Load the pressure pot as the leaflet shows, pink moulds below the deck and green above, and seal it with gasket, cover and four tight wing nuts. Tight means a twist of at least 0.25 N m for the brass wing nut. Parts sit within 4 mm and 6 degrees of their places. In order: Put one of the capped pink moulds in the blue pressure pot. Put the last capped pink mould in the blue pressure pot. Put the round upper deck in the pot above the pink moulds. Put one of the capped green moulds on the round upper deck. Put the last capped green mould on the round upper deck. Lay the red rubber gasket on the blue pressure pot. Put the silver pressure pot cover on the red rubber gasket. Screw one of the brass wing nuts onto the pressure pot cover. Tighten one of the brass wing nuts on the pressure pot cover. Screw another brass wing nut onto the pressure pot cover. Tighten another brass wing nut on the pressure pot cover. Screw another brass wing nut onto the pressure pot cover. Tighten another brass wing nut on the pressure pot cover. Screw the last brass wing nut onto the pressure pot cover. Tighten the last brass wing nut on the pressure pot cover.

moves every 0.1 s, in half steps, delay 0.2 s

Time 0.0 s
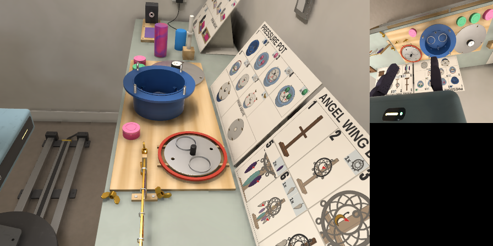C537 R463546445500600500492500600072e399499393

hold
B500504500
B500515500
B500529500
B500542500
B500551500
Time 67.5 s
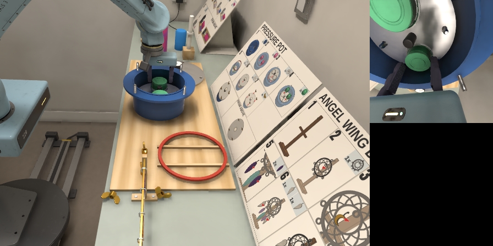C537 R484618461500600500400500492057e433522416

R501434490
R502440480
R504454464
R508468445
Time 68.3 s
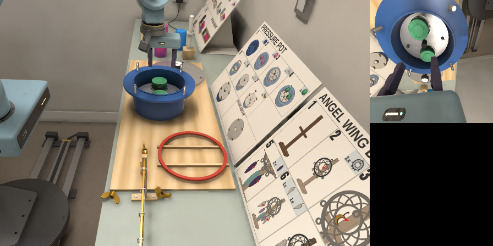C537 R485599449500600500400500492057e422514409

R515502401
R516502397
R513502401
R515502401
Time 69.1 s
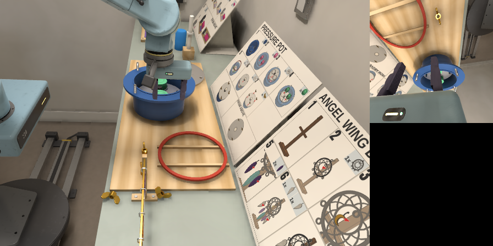C537 R493600404500600500400500492057e418517391

R505560458
R503566472
R502566484
R501560492
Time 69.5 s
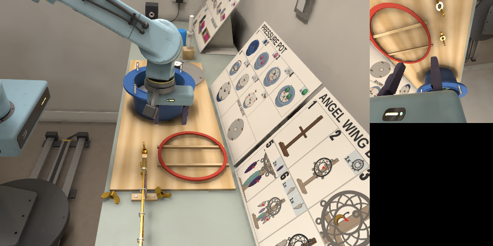C537 R494611392500600500400500492057e421524383

R500550498
R500540498
R500528500
R500518500
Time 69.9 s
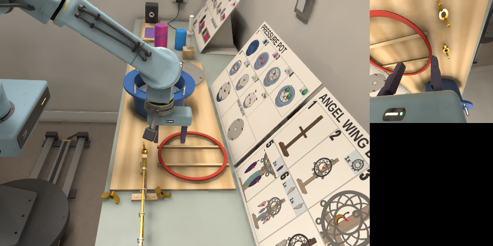C537 R495624391500600500400500492057e425530380

hold
hold
hold
R498502500500500500465
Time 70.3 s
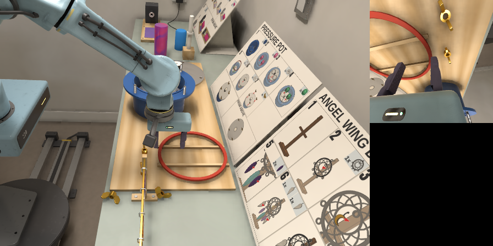C537 R495627391500600500400500492057e427532380

R498504502
R500508502
R500512502
R500514500
R500516500
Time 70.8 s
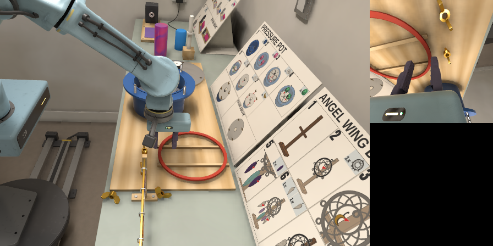C537 R494628391500600500400500492030e427532380

R500518500
R500518502
R500516502
R500512500
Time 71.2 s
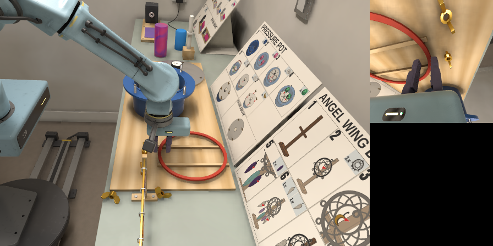C537 R494631391500600500400500492022e428533379

R502508500
R502504500
hold
hold
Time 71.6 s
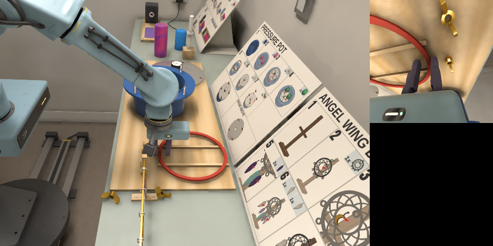C537 R494634391500600500400500492022e429535379

R500500500500500500478
hold
hold
hold
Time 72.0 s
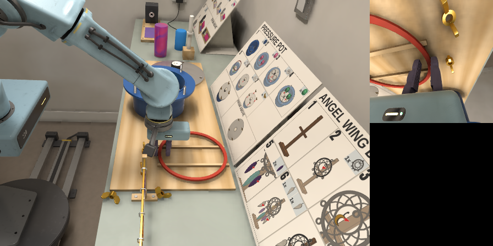C537 R494634391500600500400500492017e430535379

hold
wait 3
R500498500
R500492500
R500486500
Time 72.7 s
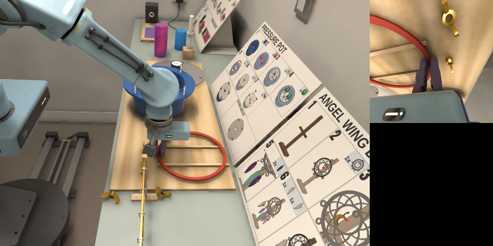C537 R494634391500600500400500492008e430535379

R500480500
R500474500
R502470500
R500472500
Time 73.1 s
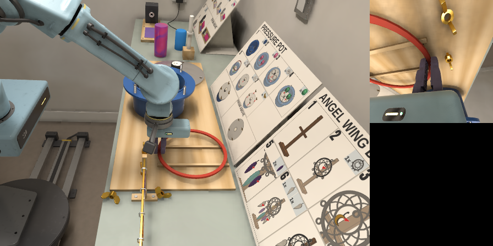C537 R494632391500600500400500492007e429534380

R500476500e489492495
R500484500e493496495
R500492498
R500496500
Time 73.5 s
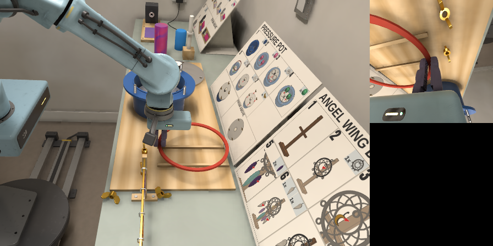C537 R495626391500600500400500492008e426531380

hold
hold
R500494500
R500484500
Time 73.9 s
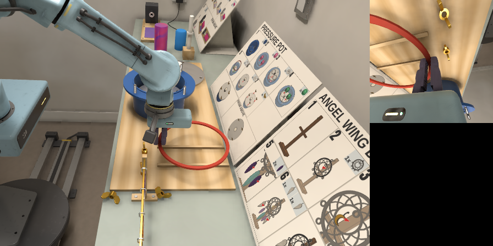C537 R495625391500600500400500492008e426531380

R500472500
R500460500
R502444500
R502436502
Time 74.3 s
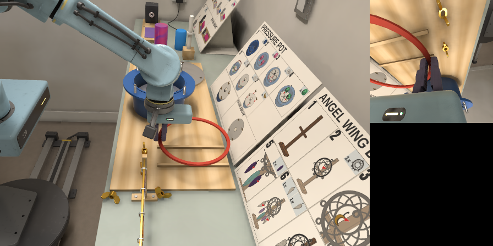C537 R494620391500600500400500492007e425529380

R500434504
R495438507
R492446517
R486458531
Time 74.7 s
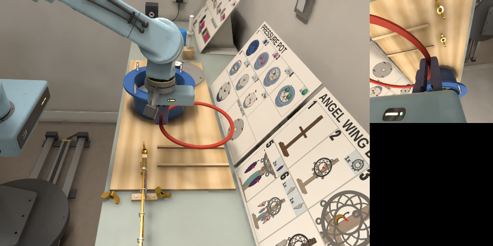C537 R495607392500600500400500492008e421523383

R481474544
R474484555
R470492565
R468498571e485480522
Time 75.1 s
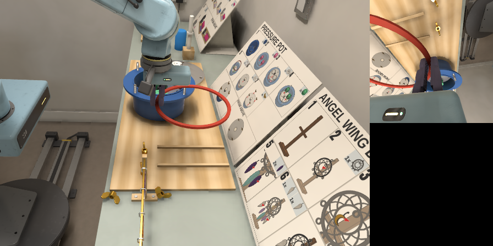C537 R491599399500600500400500492008e416518388

R466500573
R466500569
R465500575
R467500577
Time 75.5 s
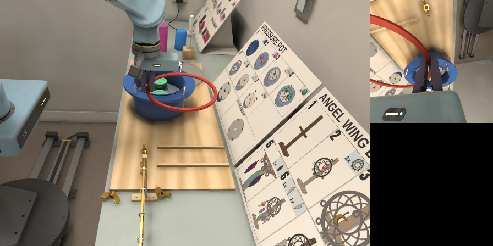C537 R485598412500600500400500492008e413513393

R467500575
R466500573
R468500573
R470500569
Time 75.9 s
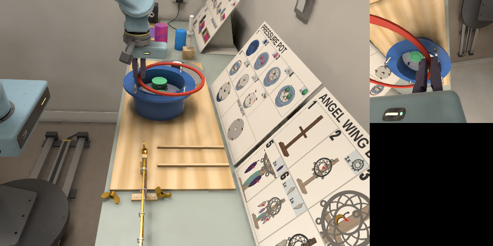C537 R476598430500600500400500492008e410508401

R473504561
R478508550
R484512536
R489516523
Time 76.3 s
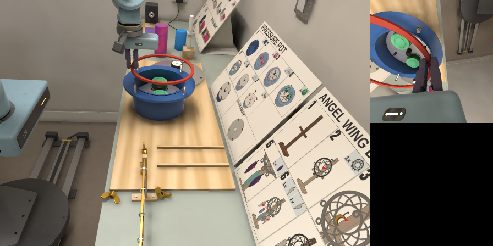C537 R469599444500600500400500492007e409506408

R494522513
R499526506
R500526502
R500524500
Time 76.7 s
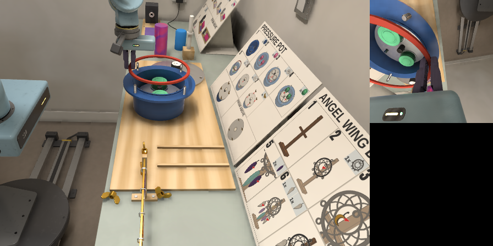C537 R467603449500600500400500492008e411506410

R500522500
R502518498
R502510498
R500506500
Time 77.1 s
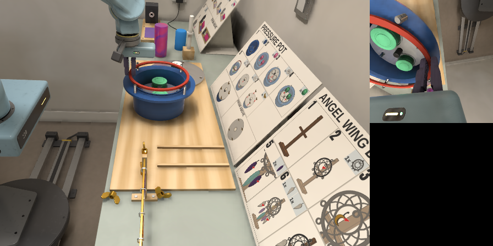C537 R467608449500600500400500492007e414508410

hold
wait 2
R500502500
hold
R500504500
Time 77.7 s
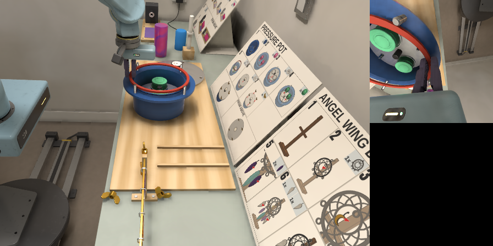C537 R468609449500600500400500492008e415509410

R502506500
R502508500
R500508502
R500506502
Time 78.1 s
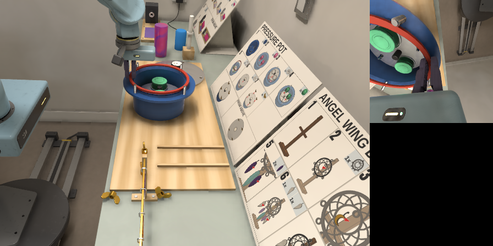C537 R468610449500600500400500492008e416509410

R500506500
R500504500
R500502500
hold
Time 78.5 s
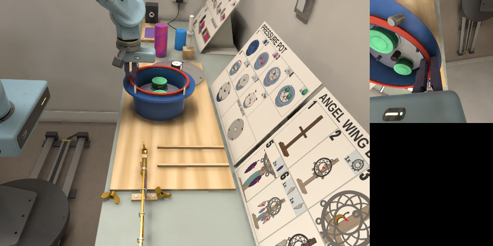C537 R468612449500600500400500492008e417510410

hold
R500500500500498500540
R500500500500498500540
R500502500500500500540
R500500500500502500533
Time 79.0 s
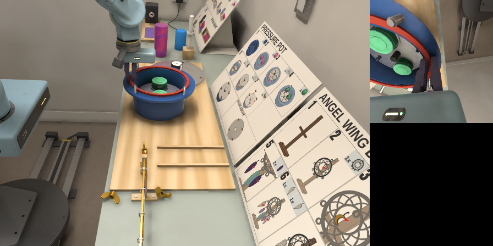C537 R468612449500600500400500492008e417510410

R500500500
hold
hold
hold
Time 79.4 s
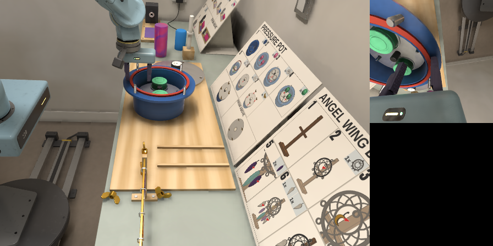C537 R468612449500600500400500492054e417510410

R500496500e499502492
R498492500e497498492
R498482500e488492497
R498470502
R501458506
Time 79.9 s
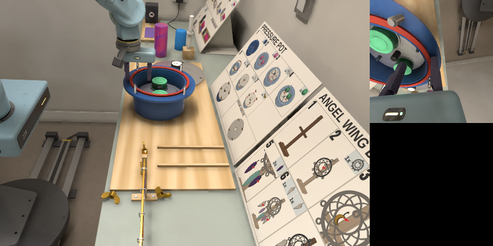C537 R468611449500600500400500492054e417510409

R505454513500502500500
R511456525500506500500
R520464540500508500500
R530478558500510500500
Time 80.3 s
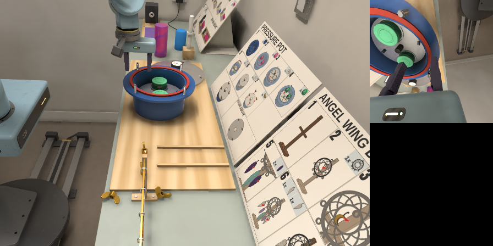C537 R468603451500600500400500493054e412507410

R536492569500514500500
R542498575500516500500
R543500579500516500500
R547502582500516500500
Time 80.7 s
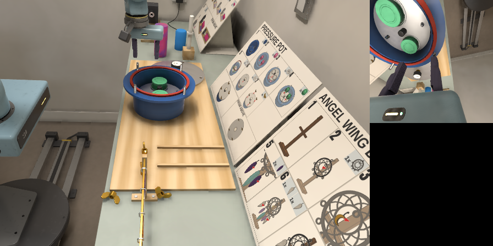C537 R474598462500600500400500501054e417509417

R547502584500518500500
R545500586500518500500
R541502583500516500500
R540508577500514500500
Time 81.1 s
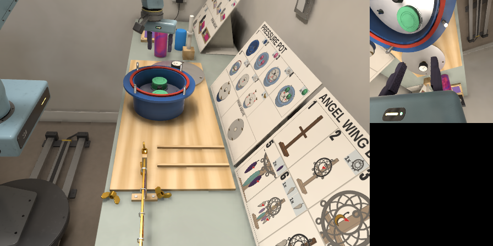C537 R483598480500600500401500514054e428517428

R540516573500512498500
R536528569500508498500
R531536560e535554546
R526544551502502500500
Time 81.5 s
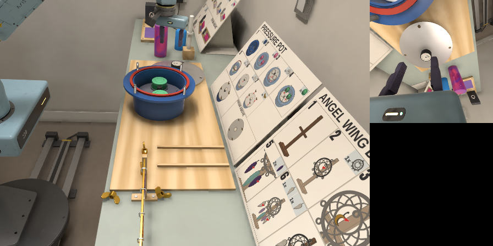C537 R492600497500600500403500524054e436526442

R522548539
R515552528
R510552517
R505546509
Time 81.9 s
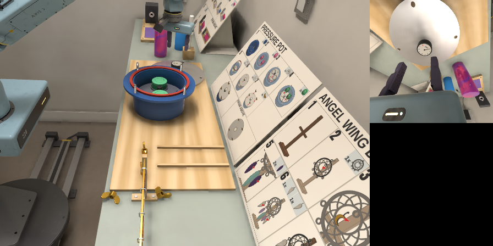C537 R497609509499600501404499527054e443538451

R502538504
R500528500
R502516500
R500508500
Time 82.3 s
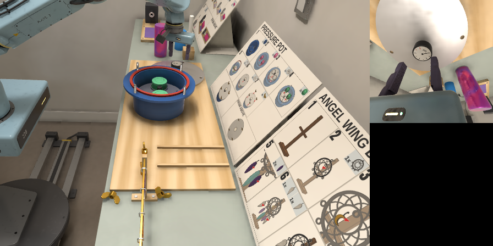C537 R499619511500600501404499527054e446544454

R500502500
hold
hold
R500502500
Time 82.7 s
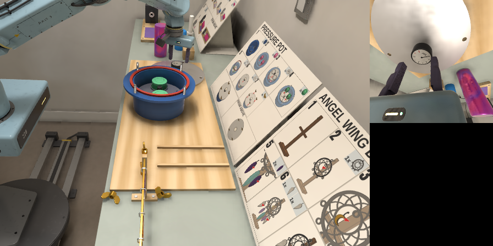C537 R499621511500600501404500527054e446545454

R500504500
R500510500
R500512500
R500516500
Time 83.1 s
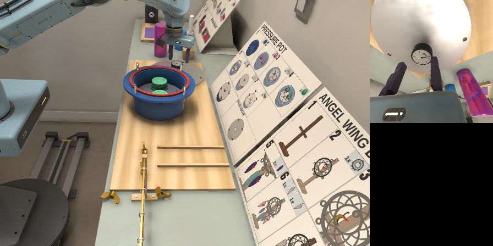C537 R499622511500600501404500527054e446545454

R500518500
R500520500498500500500
R500524500
R500532502
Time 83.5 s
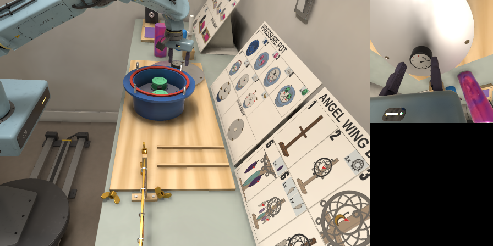C537 R499625511500600501404500527054e447546454

R500540502
R500546502
R498552502
R498554502
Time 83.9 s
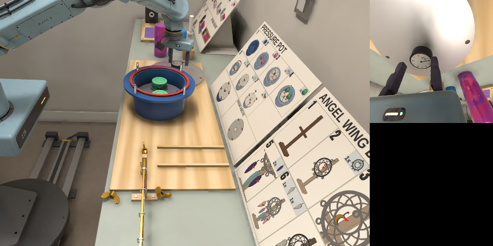C537 R499625511501600500404501527054e447546455

R500556502
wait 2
R500556502500500504460
R500556502500500504460
R500556502500500504460
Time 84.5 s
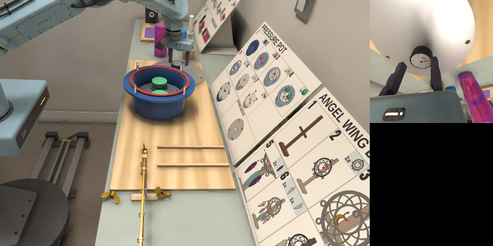C537 R499625511501600501404501527054e447546455

R500556502498500504460
R500556502498500504466
hold
hold
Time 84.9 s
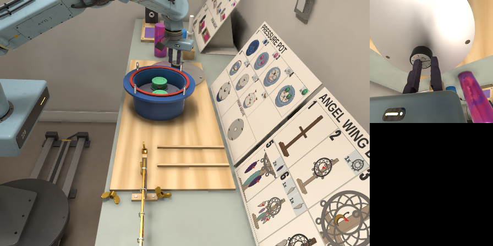C537 R499625511501600500404501527020e447546455

hold
hold
hold
hold
hold
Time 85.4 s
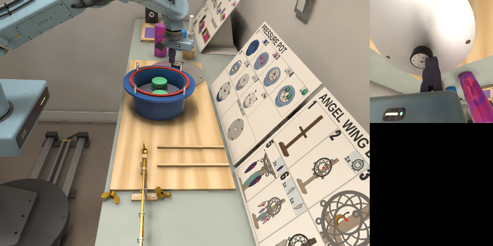C537 R499625511501600500404501527000e447546455

R498552502500500504540
R498544502500500504540
R498532502500500504540
R502518502500498502540
R510504499500498500540
R506490497500500500535
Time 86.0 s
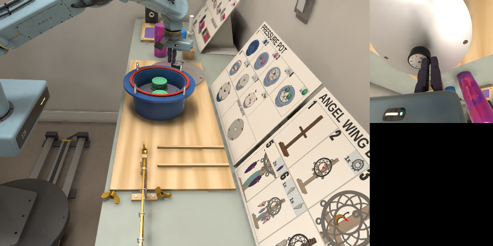C537 R498625512500600500404500527010e447546455

R498482500
R494480503
R494490503500500502500
R494496501
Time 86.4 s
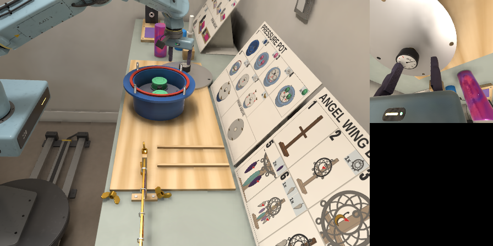C537 R499622512500600500404500527062e446545455

hold
hold
hold
hold
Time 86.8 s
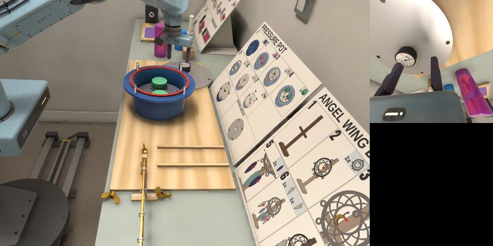C537 R497621512500600500404500527062e445544455

hold
hold
R500504502e505506494
hold
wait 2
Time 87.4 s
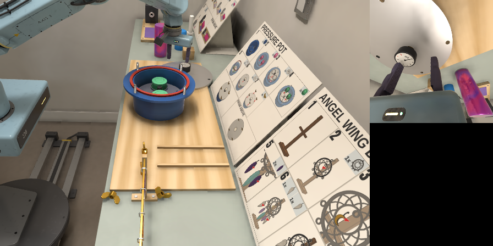C537 R497621512500600500404500527062e446544455

R502500498
R506500497
R511502495
R515502496
R519502494
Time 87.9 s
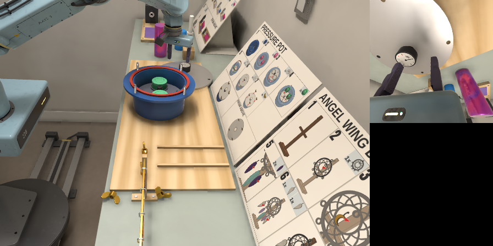C537 R498621512500600500404500527062e446545454

R523502495
R523504495
R519504494
R515504496
